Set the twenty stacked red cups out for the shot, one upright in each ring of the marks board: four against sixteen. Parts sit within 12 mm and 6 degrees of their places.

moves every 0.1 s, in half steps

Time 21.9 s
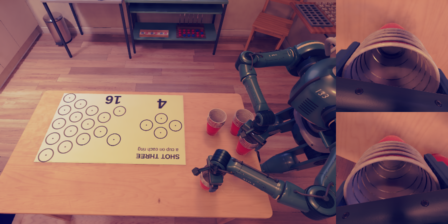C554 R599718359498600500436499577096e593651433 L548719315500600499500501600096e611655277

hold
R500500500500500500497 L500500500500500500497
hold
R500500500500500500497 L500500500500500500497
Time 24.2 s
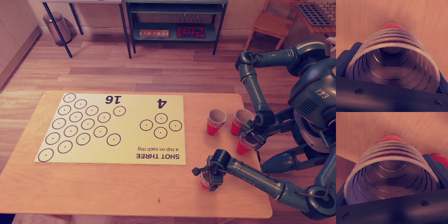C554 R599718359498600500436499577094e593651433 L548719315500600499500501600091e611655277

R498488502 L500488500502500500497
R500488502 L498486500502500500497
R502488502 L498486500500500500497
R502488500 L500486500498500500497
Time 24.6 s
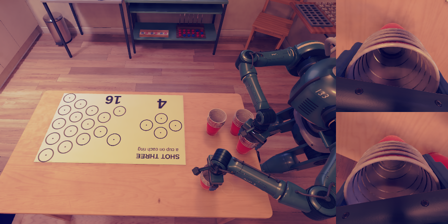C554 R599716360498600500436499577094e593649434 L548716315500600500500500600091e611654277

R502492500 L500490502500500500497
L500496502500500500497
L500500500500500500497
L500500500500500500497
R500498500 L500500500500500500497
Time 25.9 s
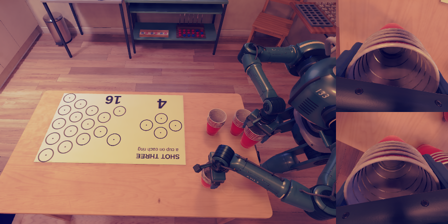C554 R599695360498600499436499577094e593640435 L548708315499600500500500600091e612651277

R498422498 L500460502500500500497
R496422500 L500456500
R498422504500502500500 L502454500500500500497
R498422508 L502456502
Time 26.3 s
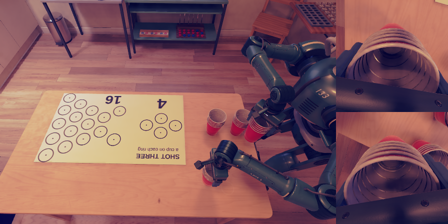C554 R598678360498600499436499577094e595631435 L548699315499600500500500600091e612648277

R492442524500508500500 L502456502500500500497
R482468546500514500500 L500456500
R474490558500518500500 L500456502500500500497
R472498562500518500500 L500456504
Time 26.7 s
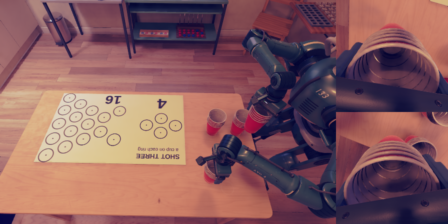C554 R595670368498600499443499582094e596627443 L548690316499600500500500600091e612644277

R472502562502518500500 L502456504
R472502562502518500500 L504458506500500500497e498476506
R472500564500520500500 L506460508
R472498566500520500500 L510460510
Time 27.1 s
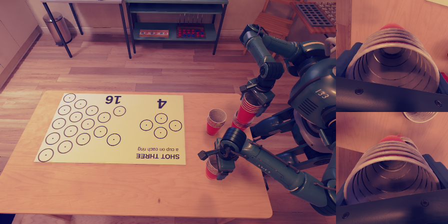C554 R589670382498600500455499589094e596628455 L549681317499600500500500600091e612640278

R474498566500518500500 L514464516
R474500562500518500500e512500556 L516466520
R474500562500520500500 L520472524
R476498564502520500500 L522476528500500498497
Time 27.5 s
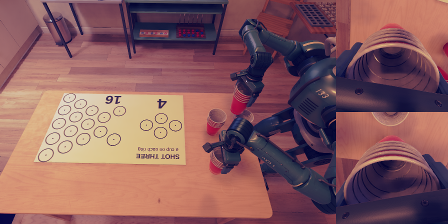C554 R584670395498600500468499595094e599629468 L552674321499600500500500600091e612637278

R476500566502518500500 L524484530
R476500566500518500500 L524490532
R474500566500520500500 L524494530
R472498566500520500500 L524496530500500500500
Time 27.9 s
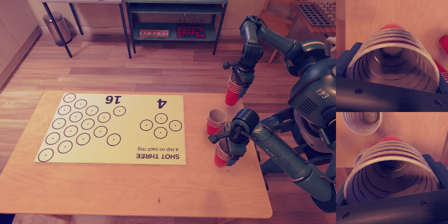C554 R579670410498600500482499598094e603631479 L557672327500600500500500600091e611636279

R472498568500518500500 L520498528
R474502568500518500500 L518502526
R476504560500518500500e522502536 L516502520
R478502548502514500500 L514500516
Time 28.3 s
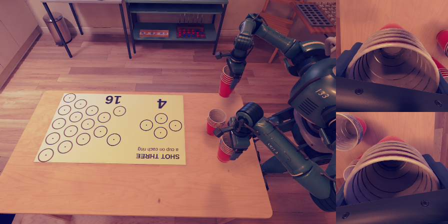C554 R573671424498600501495499600094e608633489 L561672332499600500500500600091e611636279

R484498532502510500500 L510498512
R490500522500508500500 L506500508
R494500510 L502500504
L500498502500500500497
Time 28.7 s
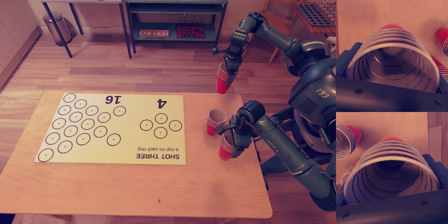C554 R571671429498600501501499600094e610633491 L563672334500600500500500600091e611636280

R500498500
L500500500
hold
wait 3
B499499500
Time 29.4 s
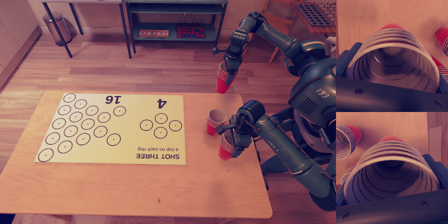C554 R571670429498600501501499600094e610633491 L563672334500600500500500600090e611636280

B499498500
B499497500
B500497500
B500496500
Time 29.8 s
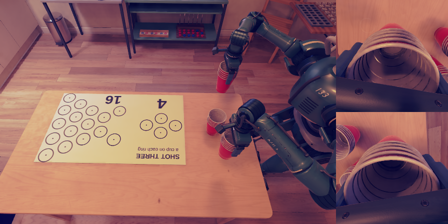C554 R571670430498600501501499600094e610633492 L563672336500600500500500600090e611636281

B500495500
B499495500
B499494500
B499493500
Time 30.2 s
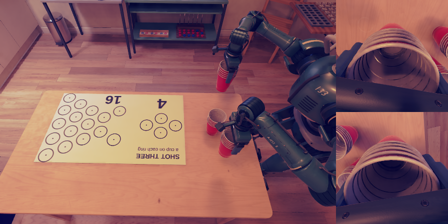C554 R572670432498600501501499600094e610633494 L564672338500600500500500600090e611636283

B499492500
B499492500
B499492500
B499492500
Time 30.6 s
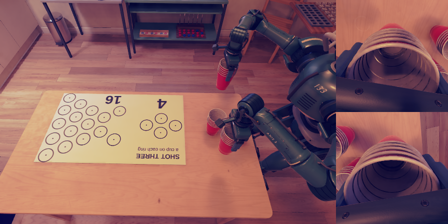C554 R572670436498600501501499600094e611633498 L564672341500600500500500600090e612636286

B498491500
B498490500
B499490500
B499489500
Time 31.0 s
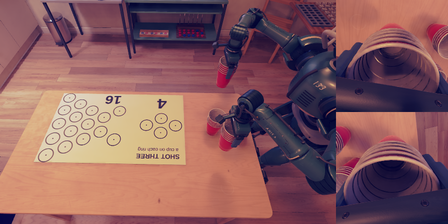C554 R573670440498600501501499600094e611633502 L565671345500600500500500600090e613636290

B499489500
B498489500
B498489500
B498489500
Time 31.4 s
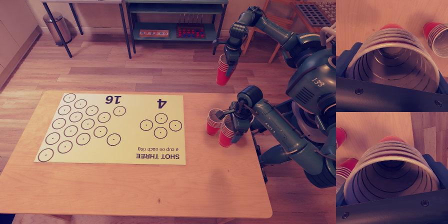C554 R574670445498600501501499600094e612633506 L566672350500600500500500600090e613636295

B499489500
B499489500
B499489500
B498489500
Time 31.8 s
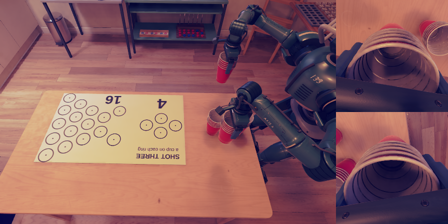C554 R574670449498600501501499600094e613633511 L566672355500600500500500600090e614636300

B498489500
B498490501
B499490501
B499490500
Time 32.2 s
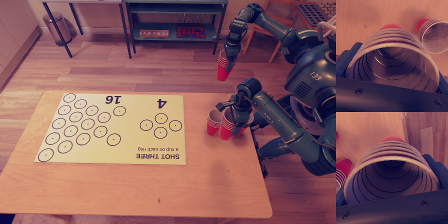C554 R575670454498600501501499600094e614633515 L567672359500600500500500600090e615636304

B499490499
B499491500
B499492500
B499492500
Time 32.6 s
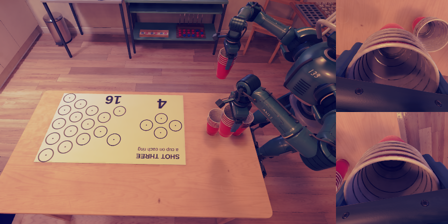C554 R576670457498600501501499600094e614633519 L567672363500600500500500600090e615636308

B499492500
B499493500
B499494500
B499495500
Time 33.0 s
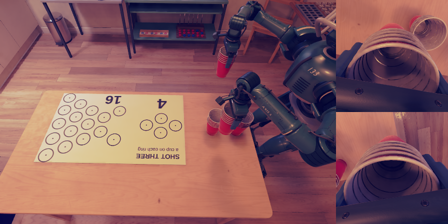C554 R576670460498600501501499600094e615633522 L568672366500600500500500600090e616636311

B499495500
B499496500
B500496500
hold
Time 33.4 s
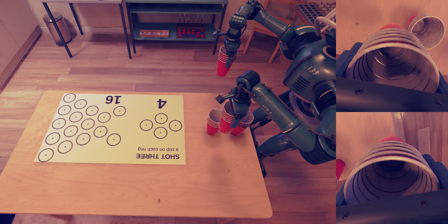C554 R576670462498600501501499600094e615633524 L568672367500600500500500600090e616636313

B500498500
hold
hold
hold
B500499500
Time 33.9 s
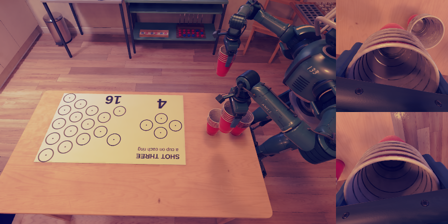C554 R576670462498600501501499600094e615633525 L568672368500600500500500600090e616636313

B500498500
B499497500
B499496500
B499495500
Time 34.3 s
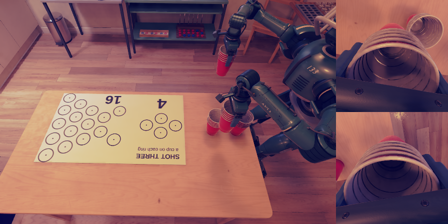C554 R577670463498600501501499600094e615633526 L569672369500600500500500600090e617636314

B500495500
B499494500
B499494500
B499493500
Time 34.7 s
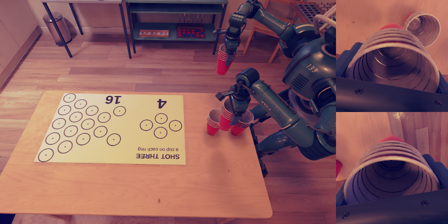C554 R577670466498600501501499600094e616633528 L569672371500600500500500600090e617636317

B499493500
B499492500
B499491500
B499491501
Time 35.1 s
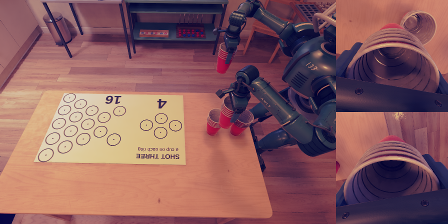C554 R578670469498600501501499600094e616633532 L569672375500600500500500600090e617636320

B499490501
B499490500
B498490500
B498490500
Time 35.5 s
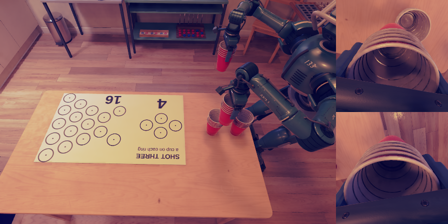C554 R578670473498600501501499600094e617633536 L570672379500600500500500600090e618636324

B498489500
B499489500
B499489500
B499489500
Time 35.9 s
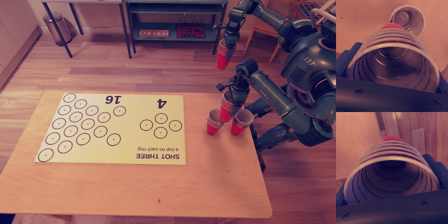C554 R579670478498600501500499600094e617633540 L571672383500600500500500600090e619636329

B498489500
B498489500
B498489500
B499489500
